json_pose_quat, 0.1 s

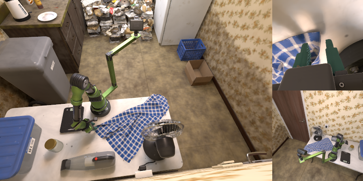R 93 -153 781, 4 33 -94, -97 25 5, 31. Camera 534 -223 1819, -32 44 -84, 78 62 3
{"arm": {"position": [0.093, -0.153, 0.781], "rotation": [0.115, -0.601, 0.781, 0.120], "gripper": 0.031}}

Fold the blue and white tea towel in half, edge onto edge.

{"arm": {"position": [0.088, -0.152, 0.762], "rotation": [0.127, -0.593, 0.787, 0.117]}}
